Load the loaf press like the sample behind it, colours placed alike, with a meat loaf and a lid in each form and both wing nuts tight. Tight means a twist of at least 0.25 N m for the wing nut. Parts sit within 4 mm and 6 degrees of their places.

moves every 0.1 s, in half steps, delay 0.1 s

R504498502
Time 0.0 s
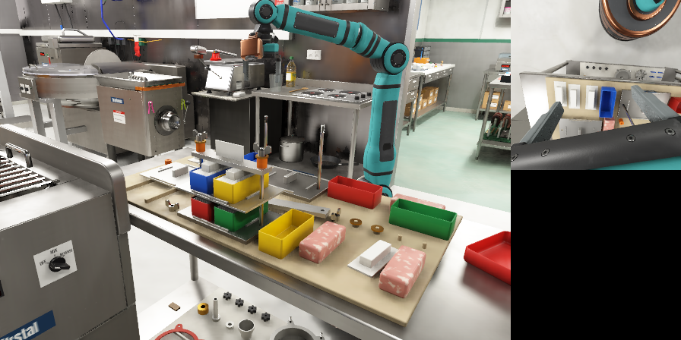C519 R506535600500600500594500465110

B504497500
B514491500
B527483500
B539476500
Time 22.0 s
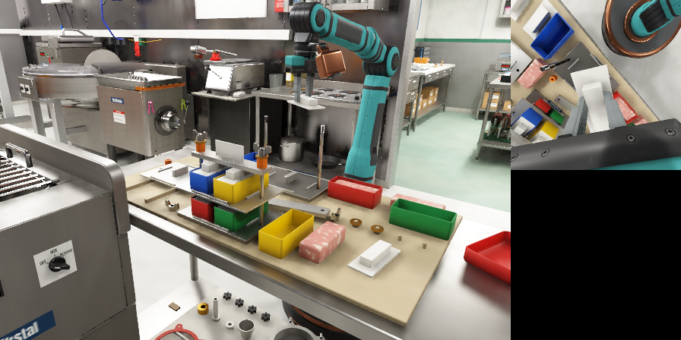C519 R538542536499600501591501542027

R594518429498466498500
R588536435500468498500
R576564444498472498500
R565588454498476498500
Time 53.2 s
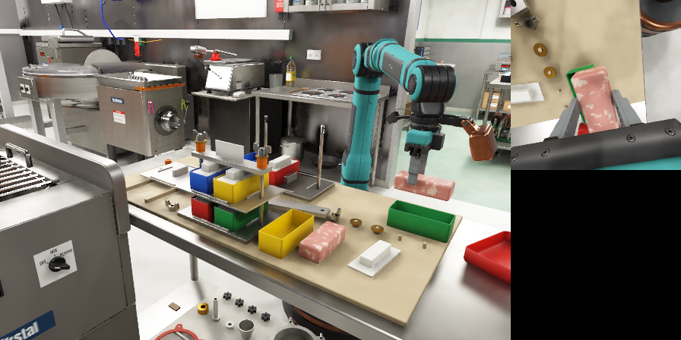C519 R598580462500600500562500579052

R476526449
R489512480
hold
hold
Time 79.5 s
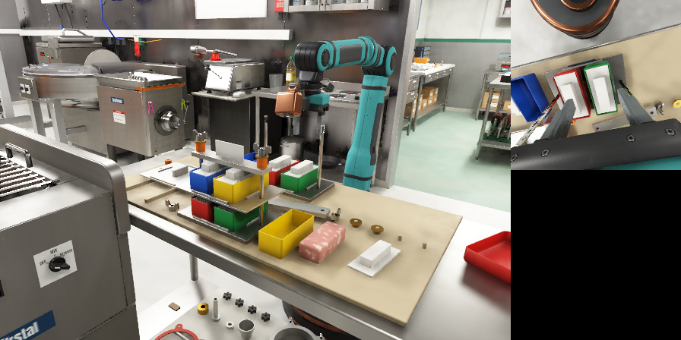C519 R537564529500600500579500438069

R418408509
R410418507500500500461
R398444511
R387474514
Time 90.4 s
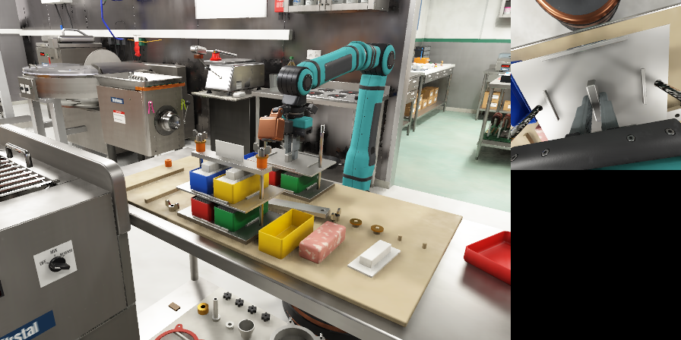C519 R528585526500600500579500439014

hold
hold
R502494500
hold
hold
hold
R502494502
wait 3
R502498502500500500514
R502498502500500500512
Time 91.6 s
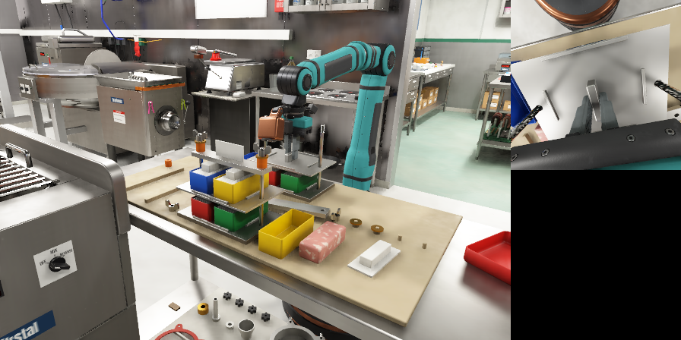C519 R528585526500600500579500439015

hold
hold
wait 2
R502490500
R502478498
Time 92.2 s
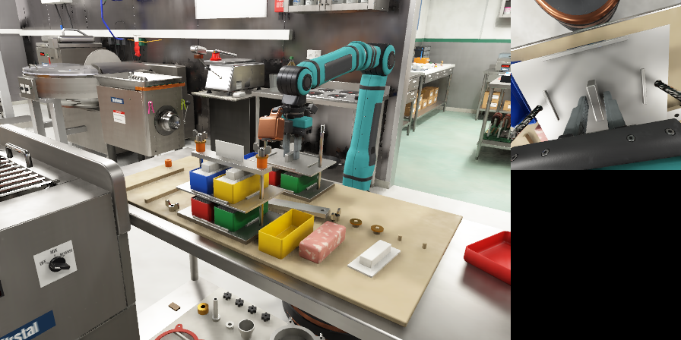C519 R528585526500600500579500439026

R502444486
R503412470
R504406438
R507422410500500500534
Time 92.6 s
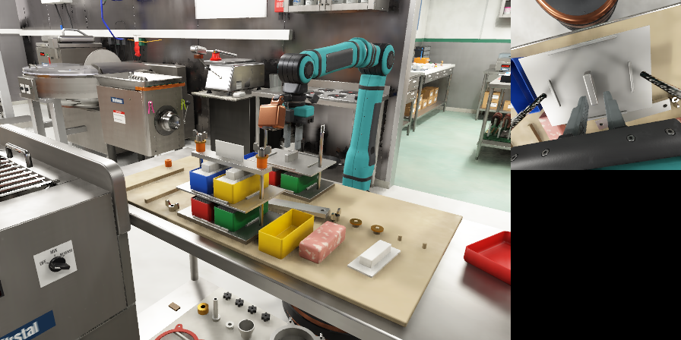C519 R528572521500600500579500439026

R508450386
R508470376
R506486370
R504496368
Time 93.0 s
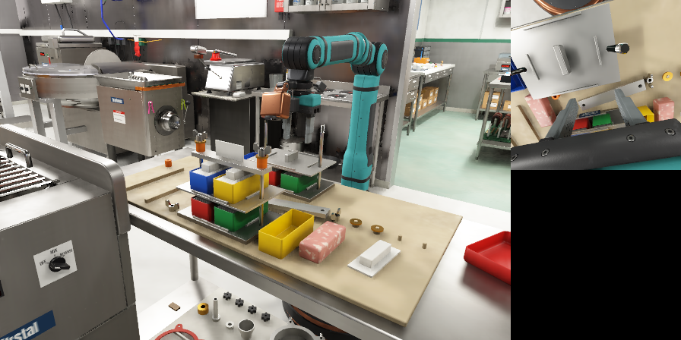C519 R529565499500600501579501439060

R506498368
R508498370
R508498372
R508504374
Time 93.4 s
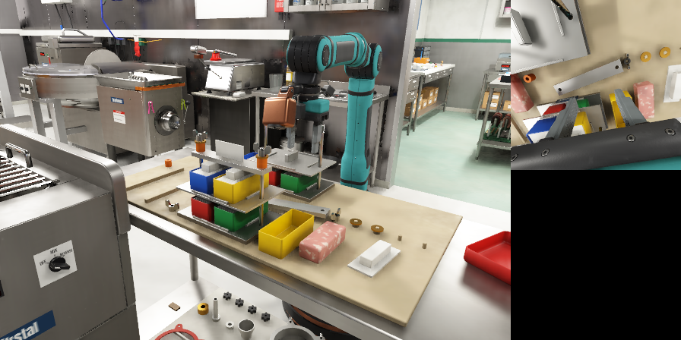C519 R530564477500600501579501439060

R510526378
R510548384
R509562388
R505564392
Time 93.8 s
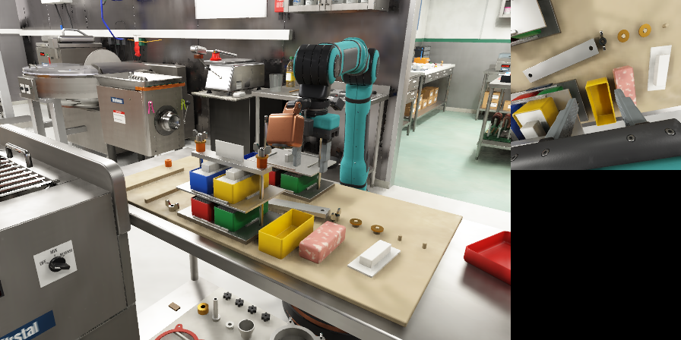C519 R532572452500600501579501439060

R505566394
R505572400
R507586414
R506594434
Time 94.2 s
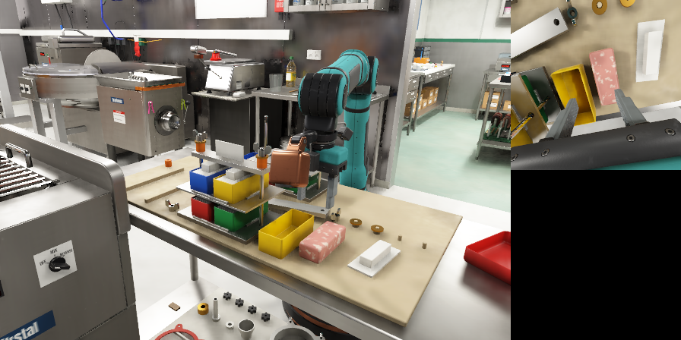C519 R533586433500600501579501439060

R503568464
hold
R502502500
hold
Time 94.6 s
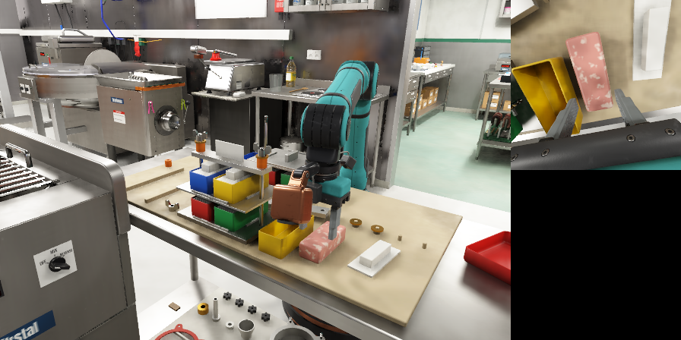C519 R533595428500600500579500439060

hold
hold
R500498502
R498498502
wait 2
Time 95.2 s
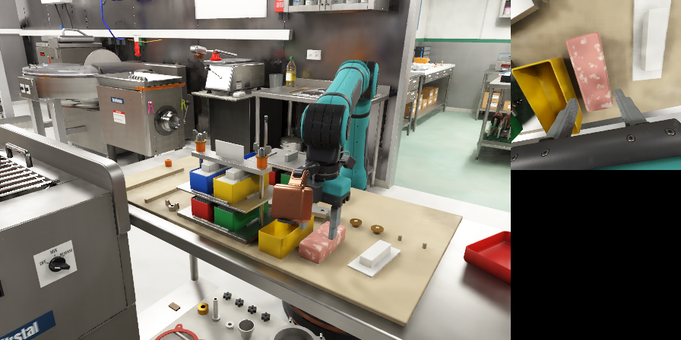C519 R533595428500600500579500439060

hold
R500508502
R500518500
R500530500
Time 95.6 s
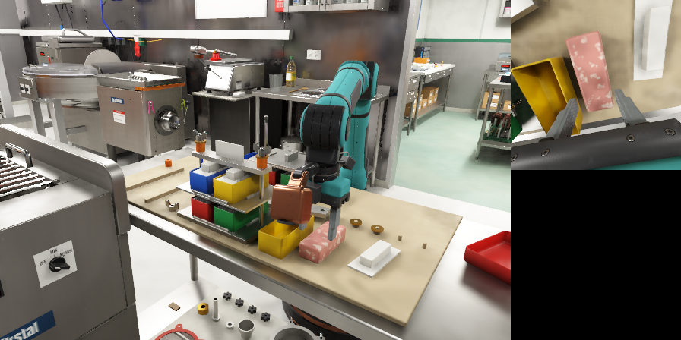C519 R533597428500600500579500439060

R500530500
R502522502
hold
hold
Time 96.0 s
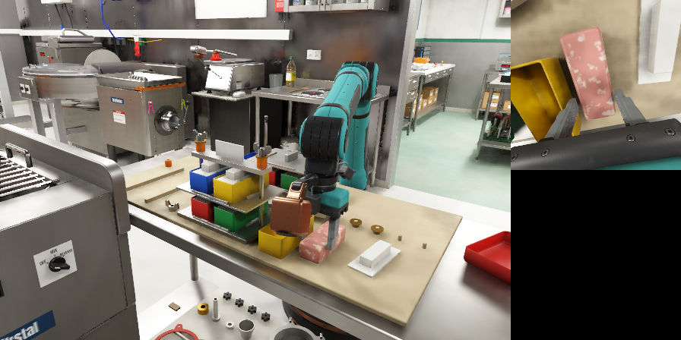C519 R533601428500600500579500439060

R500496500498500500460
R500496500498500500460
R500496502500500500460
R500498502500500500490
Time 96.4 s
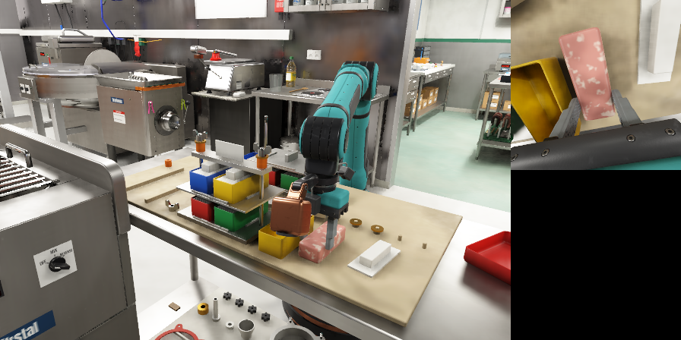C519 R533601428500600500579500439052

R500496502500500500490
R500496502500500500490
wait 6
R502496500
hold
R502494502
hold
hold
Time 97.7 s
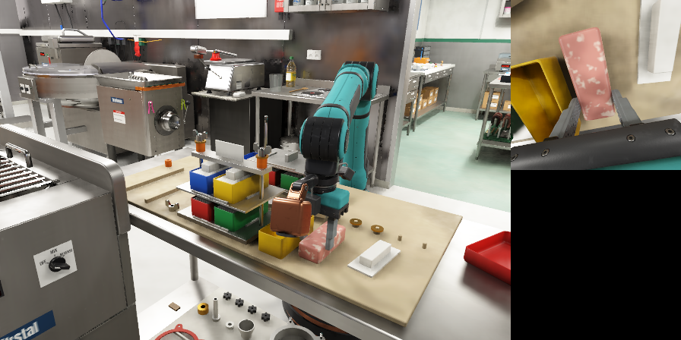C519 R533601428500600500579500439052

R502496502
R502492500
R500468498
R498438498
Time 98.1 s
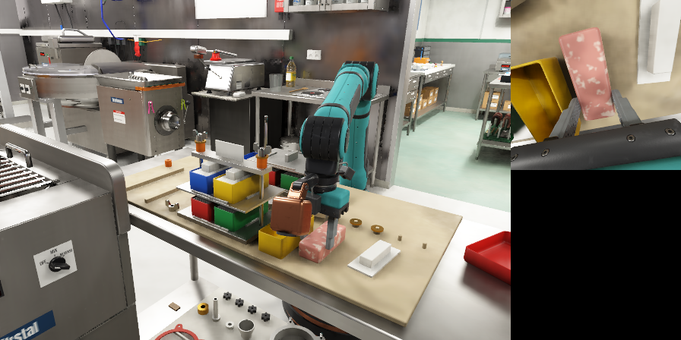C519 R533600427500600500579500439052

R500418498
R500412504
R493420526
R484436554500498500500
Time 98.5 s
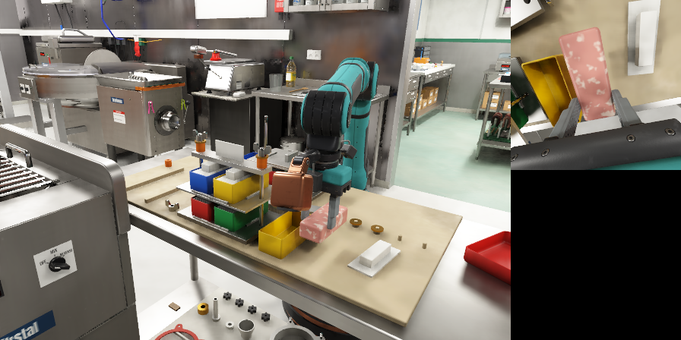C519 R532585428500600500579500439052

R476474575
R476510579500498500500
R484522556
R493512528
